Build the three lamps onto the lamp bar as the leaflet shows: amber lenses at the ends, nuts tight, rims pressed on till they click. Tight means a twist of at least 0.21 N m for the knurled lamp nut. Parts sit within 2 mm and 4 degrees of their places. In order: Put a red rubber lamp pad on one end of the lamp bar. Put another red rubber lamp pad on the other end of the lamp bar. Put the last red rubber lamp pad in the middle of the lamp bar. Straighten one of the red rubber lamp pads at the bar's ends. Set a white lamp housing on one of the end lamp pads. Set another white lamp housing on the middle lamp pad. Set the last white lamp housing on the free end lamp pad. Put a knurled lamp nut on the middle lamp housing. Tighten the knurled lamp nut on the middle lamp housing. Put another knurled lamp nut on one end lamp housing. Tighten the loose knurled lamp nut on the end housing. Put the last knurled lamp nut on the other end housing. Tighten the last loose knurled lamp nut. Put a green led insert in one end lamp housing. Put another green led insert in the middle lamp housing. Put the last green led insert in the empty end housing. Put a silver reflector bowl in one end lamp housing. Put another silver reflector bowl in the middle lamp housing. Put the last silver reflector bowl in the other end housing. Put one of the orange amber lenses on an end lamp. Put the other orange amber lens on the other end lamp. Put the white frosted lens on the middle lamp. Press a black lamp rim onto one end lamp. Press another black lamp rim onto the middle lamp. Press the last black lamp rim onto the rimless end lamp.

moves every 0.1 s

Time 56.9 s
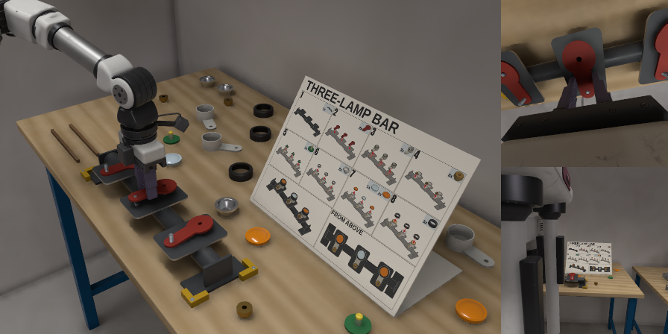C533 R447658473500600500560500420029e372574516

R500504500
R500507500
R500509500
R500508500
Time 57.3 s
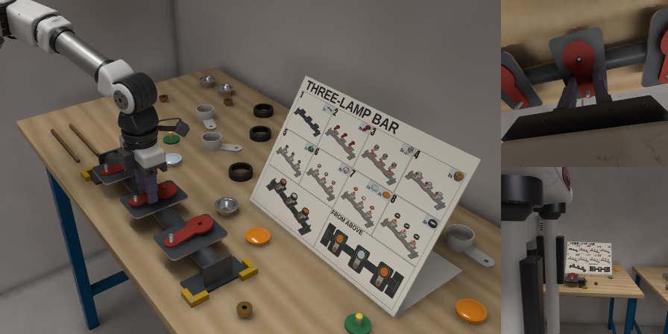C533 R447661473500600500560500420029e372575516

R500506500
R500503500
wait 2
R500501500500500500516
hold
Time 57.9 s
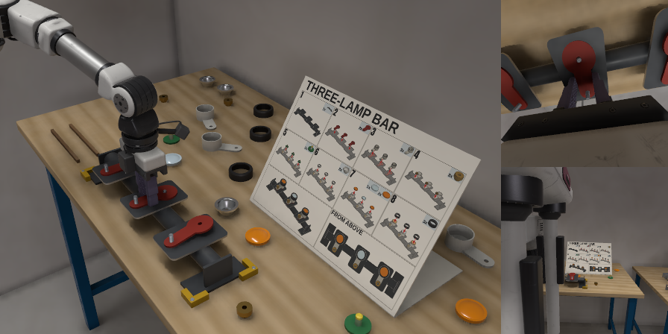C533 R447662473500600500560500420029e373576516

hold
hold
hold
hold
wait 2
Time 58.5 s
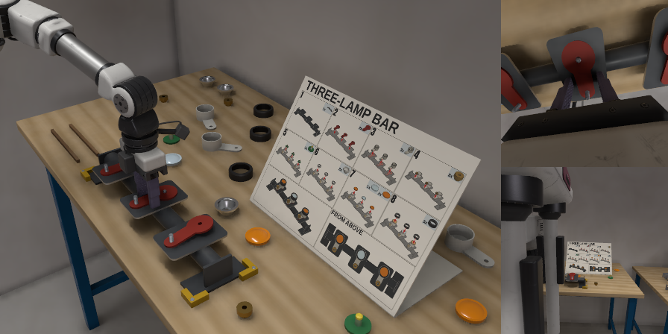C533 R447662473500600500560500420045e373576516

R500491501
R500481501
R503474497
R507473490
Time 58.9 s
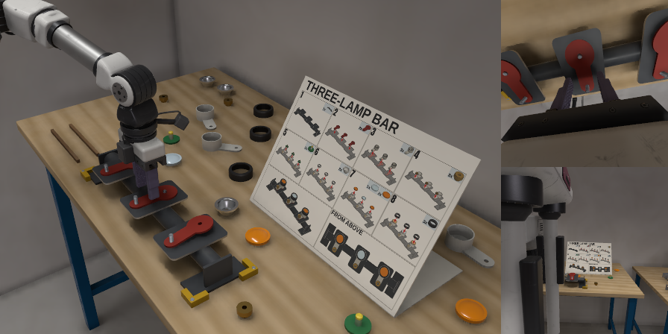C533 R448655473500600500560500420045e372572515

R514475481
R521479472
R526486464e543505496
R528493460e550517496
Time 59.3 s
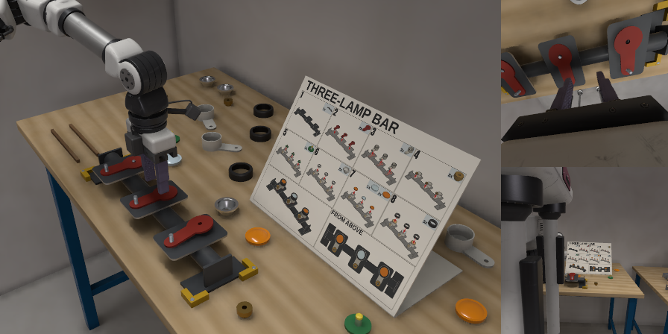C533 R456646461500600500560500420045e384570513

R529502462e551514491
R526510465e547508487
R520515472
R514518480
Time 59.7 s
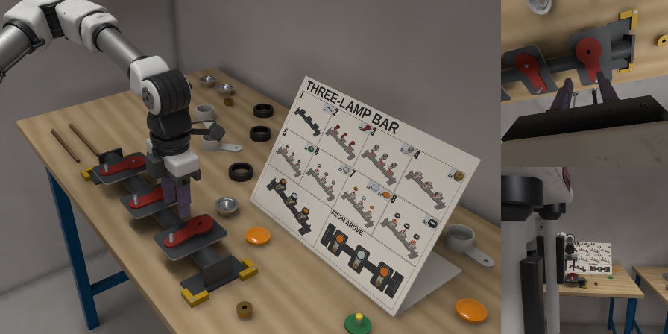C533 R467650446500600500560501420045e404575509

R508517489
R504513495
R501507498
R500503500500501500500
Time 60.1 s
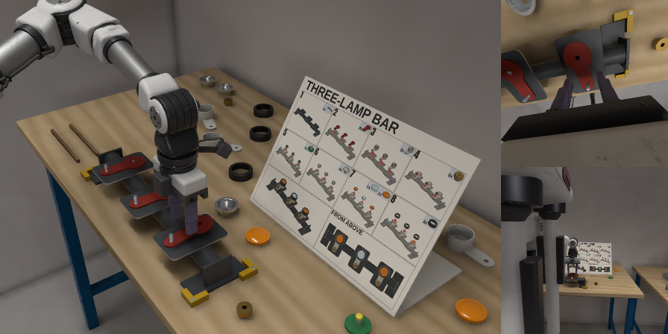C533 R470655443500600500560500420045e409577508

hold
hold
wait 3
R500500499501500499500
R500501498501500498500
